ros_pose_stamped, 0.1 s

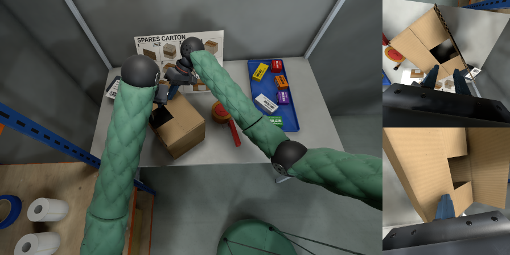R 874 24 207, -9 64 -76, -5 76 65, 0. L 802 109 316, 28 -3 -96, 61 78 15, 36. Base. Camera 414 157 845, 40 -19 -90, -52 -85 -6
right_pose: {position: {x: 0.8740, y: 0.0239, z: 0.2068}, orientation: {x: 0.040, y: -0.938, z: -0.343, w: 0.032}}
right_gripper: {position: 0.0000}
left_pose: {position: {x: 0.8020, y: 0.1086, z: 0.3163}, orientation: {x: 0.331, y: 0.933, z: 0.033, w: 0.136}}
left_gripper: {position: 0.0356}
base: {forward: 0.0000, left: 0.0000, turn_left: 0.000}

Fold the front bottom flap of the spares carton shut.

right_pose: {position: {x: 0.8730, y: 0.0246, z: 0.1989}, orientation: {x: 0.039, y: -0.939, z: -0.340, w: 0.034}}
left_pose: {position: {x: 0.7950, y: 0.1182, z: 0.3175}, orientation: {x: 0.255, y: 0.954, z: 0.027, w: 0.154}}
base: {forward: -0.0001, left: 0.0000, turn_left: 0.000}
